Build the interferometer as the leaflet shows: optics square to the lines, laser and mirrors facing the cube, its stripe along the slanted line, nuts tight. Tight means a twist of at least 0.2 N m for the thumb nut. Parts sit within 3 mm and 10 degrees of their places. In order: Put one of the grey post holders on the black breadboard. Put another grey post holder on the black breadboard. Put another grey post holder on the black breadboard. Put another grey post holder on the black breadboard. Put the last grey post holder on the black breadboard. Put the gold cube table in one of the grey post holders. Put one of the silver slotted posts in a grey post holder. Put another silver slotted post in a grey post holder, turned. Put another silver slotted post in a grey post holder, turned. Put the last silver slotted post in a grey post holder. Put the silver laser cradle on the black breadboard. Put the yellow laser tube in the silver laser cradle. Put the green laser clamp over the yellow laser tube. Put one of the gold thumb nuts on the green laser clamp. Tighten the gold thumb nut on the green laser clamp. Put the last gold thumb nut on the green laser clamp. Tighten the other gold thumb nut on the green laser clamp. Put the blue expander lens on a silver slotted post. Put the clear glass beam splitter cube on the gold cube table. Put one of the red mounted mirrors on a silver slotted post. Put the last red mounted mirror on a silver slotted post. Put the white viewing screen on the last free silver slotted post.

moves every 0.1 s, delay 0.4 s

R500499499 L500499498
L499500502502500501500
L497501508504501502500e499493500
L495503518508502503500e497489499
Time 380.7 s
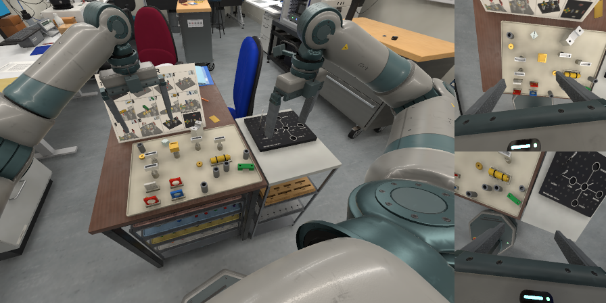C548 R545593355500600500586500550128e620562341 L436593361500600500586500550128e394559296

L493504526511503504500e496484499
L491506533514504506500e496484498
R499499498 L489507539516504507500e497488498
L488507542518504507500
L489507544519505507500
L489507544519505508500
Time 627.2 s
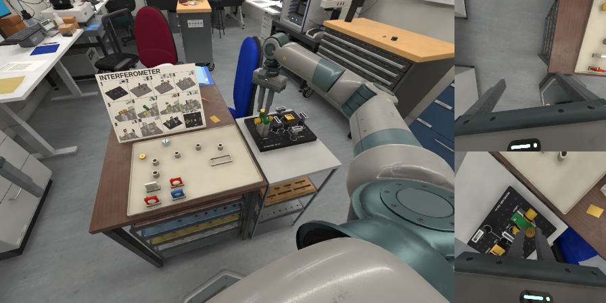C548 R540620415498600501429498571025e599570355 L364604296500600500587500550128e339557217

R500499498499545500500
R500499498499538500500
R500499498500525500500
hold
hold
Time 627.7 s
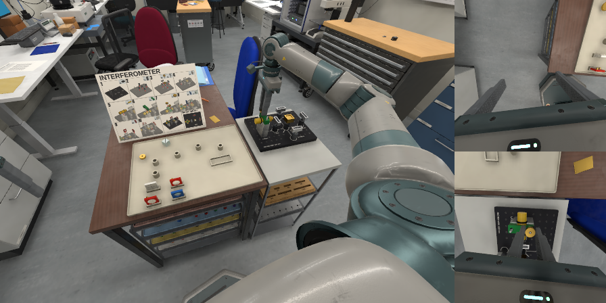C548 R540620415499600501496499600025e598572355 L364604296500600500587500550128e339557217

hold
hold
R500499499500500500514
hold
hold
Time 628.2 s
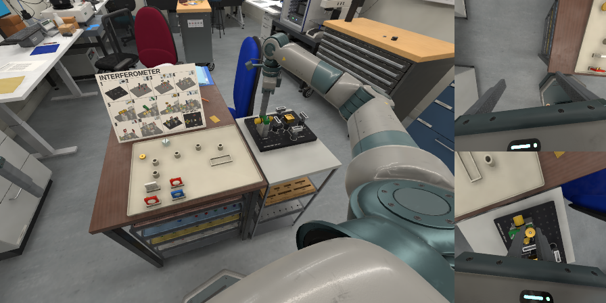C548 R540620415499600501518499598025e598573355 L364604296500600500587500550128e339557217

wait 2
R500498499500490500500
R500498499501471500500
R500498499501452500500
R500499499501442500500
R500499499501438500500
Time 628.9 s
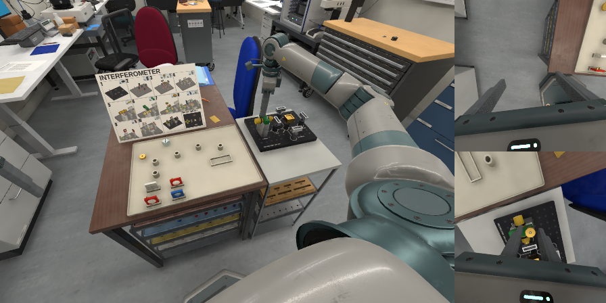C548 R540620415499600501518499598039e598573355 L364604296500600500587500550128e339557217

R500499499501438500500
R501499499501437500500
R501499499501437500500
R500499499501437500500
R499498499502438500500
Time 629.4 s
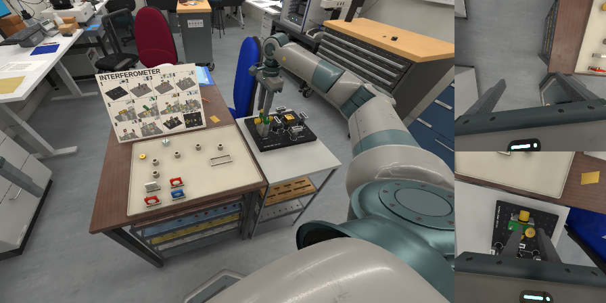C548 R540620415499600501456499590039e598571355 L364604296500600500587500550128e339557217

R499498499502438500500
R500499498501437500500
R501499498501437500500
R501499499501437500500
R500499499501438500500
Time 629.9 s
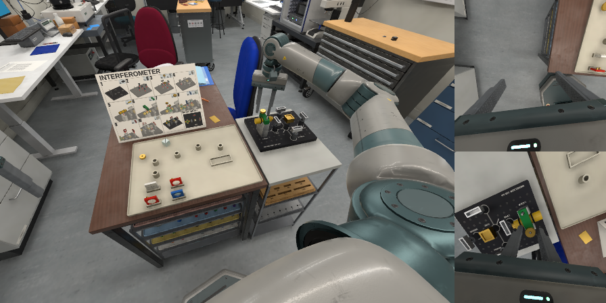C548 R540620416498600501402498518039e599570355 L364604296500600500587500550128e339557217

R499499499501437500500
R499499499501438500500
R500498499501450500500
R500499499501470500500
hold
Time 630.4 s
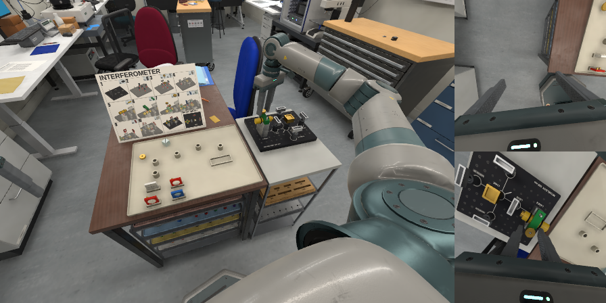C548 R540620416498600500427498431039e600569355 L364604296500600500587500550128e339557217

R500499499
hold
hold
R501499499500501500496
hold
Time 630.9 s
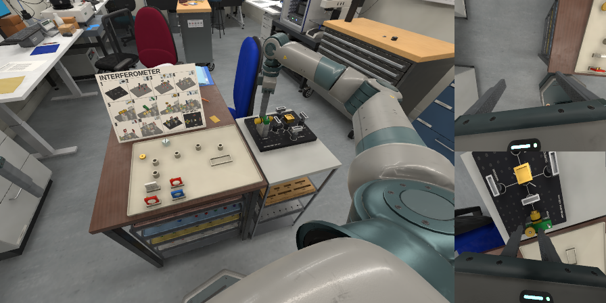C548 R539620416498600500482500402039e600568355 L364604296500600500587500550128e339557217

hold
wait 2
R500499499500500500496
hold
R500499499500500500496
hold
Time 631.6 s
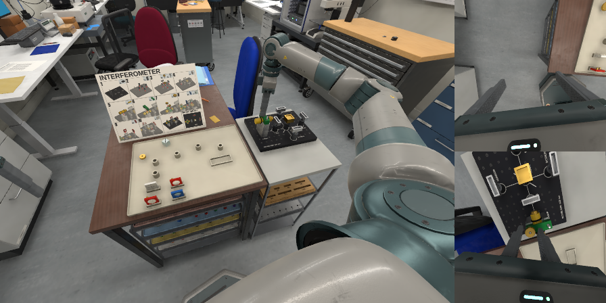C548 R540620416498600500482499402035e600568355 L364604296500600500587500550128e339557217

R500498499500500500496
hold
R500498499500500500496
hold
hold
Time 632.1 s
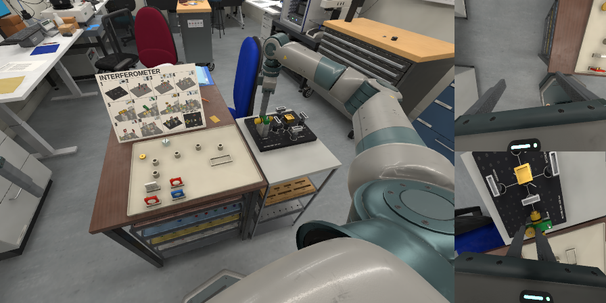C548 R540620416498600500482499402027e600568355 L364604296500600500587500550128e339557217

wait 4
R500498499500503500500
R500498499500518500500
R500498499500534500500
R500498499500545500500
R500498499499549500500
R500498499499550500500
R500498499499550500500
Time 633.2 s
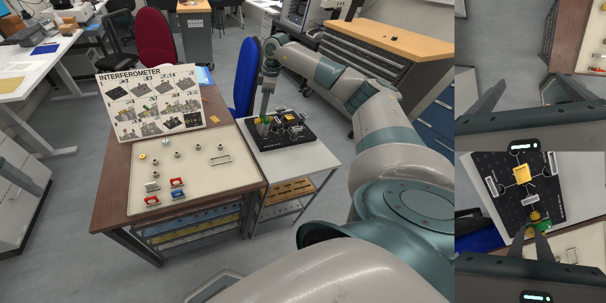C548 R540620416498600500476499403025e600568355 L364604296500600500587500550128e339557217

R500498499500550500500
R500498499500550501500
R500498499500550501500
R500498499499550501500
R500499499499550500500
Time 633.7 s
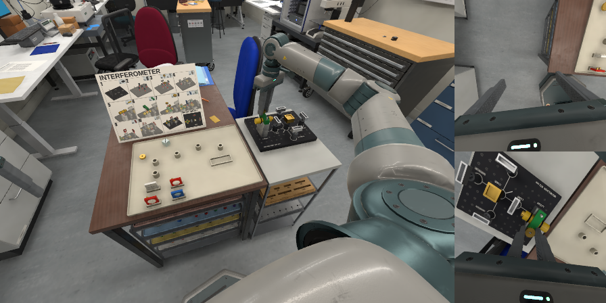C548 R540620416498600500419499442025e599569355 L364604296500600500587500550128e339557217

R500499499499550500500
R500499499500550500500
R500499499500550500500
R500499499499550500500
R500499499499550501500
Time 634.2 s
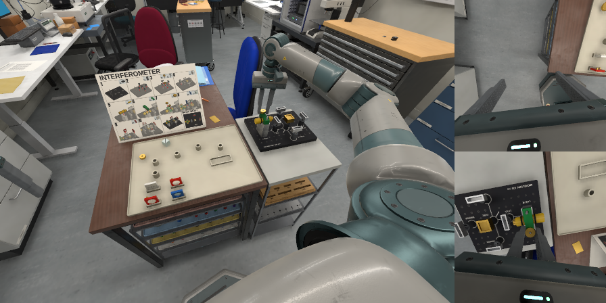C548 R540620416498600501401498512025e599571355 L364604296500600500587500550128e339557217

R500499499499550501500
R500499499499550500500
R500499499499550500500
R500498499499550500500
R500499499500547500500
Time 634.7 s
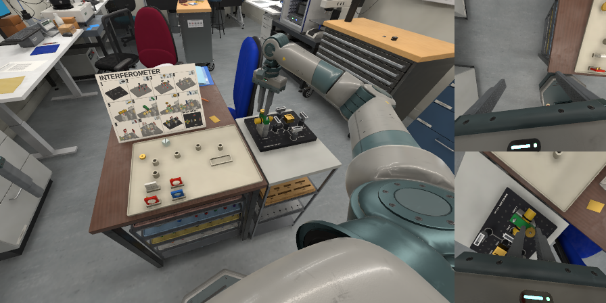C548 R540620415499600501435498576025e598572355 L364604296500600500587500550128e339557217

R500498499500532500500
R500498499500516500500
hold
hold
hold
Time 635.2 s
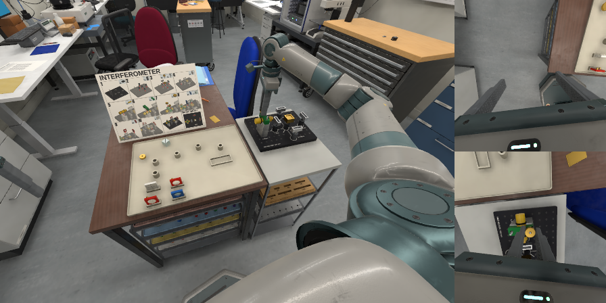C548 R540620415499600501510499600025e597574355 L364604296500600500587500550128e339557217

R500499499500500500514
hold
hold
hold
hold
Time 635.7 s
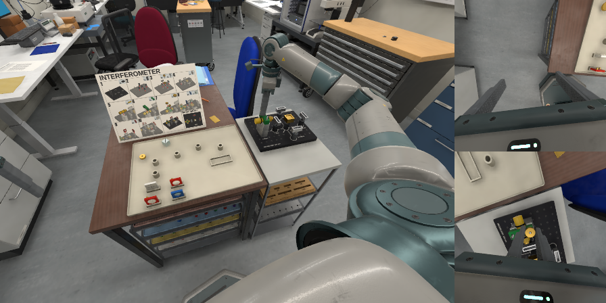C548 R540620415499600501518499598025e597574355 L364604296500600500587500550128e339557217

R500499499500495500500
R500499499501477500500
R500499499501458500500
R501498499501444500500
R501498499501439500500
R500499499501437500500
R500499499501437500500
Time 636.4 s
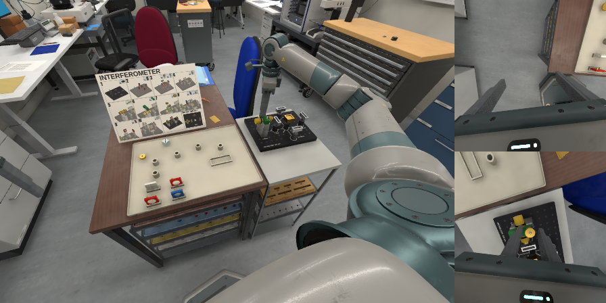C548 R540620415499600501510499599039e597574355 L364604296500600500587500550128e339557217

R500499499501437500500
R500498499501438500500
R500499498501438500500
R500499498501437500500
R501499499502437500500
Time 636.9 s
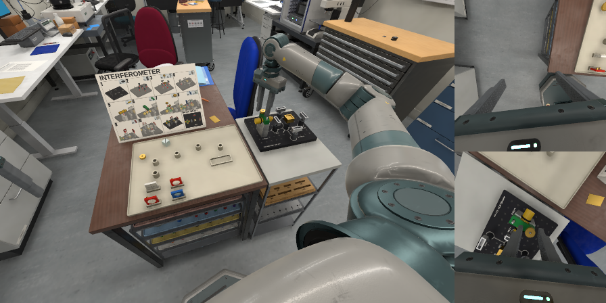C548 R540620415498600501430498571039e598572355 L364604296500600500587500550128e339557217

R500499499502437500500
R500498499501438500500
R500498499501438500500
R500499499501437500500
R500499499501437500500
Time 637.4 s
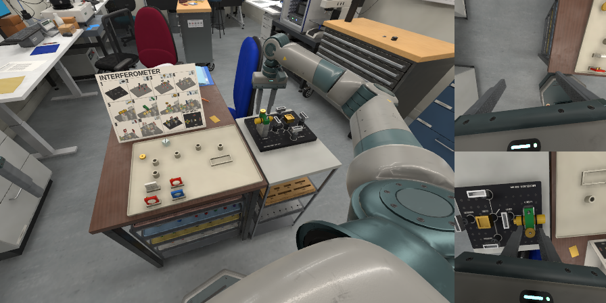C548 R540620416498600500401498486039e599571355 L364604296500600500587500550128e339557217

R500499499501445500500
R500498499501464500500
hold
hold
R500499499
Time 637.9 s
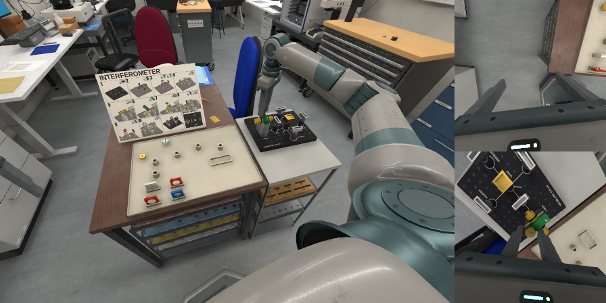C548 R540620416498600500453499412039e599569355 L364604296500600500587500550128e339557217

hold
hold
R500499499500500500496
hold
R500499499500500500496
hold
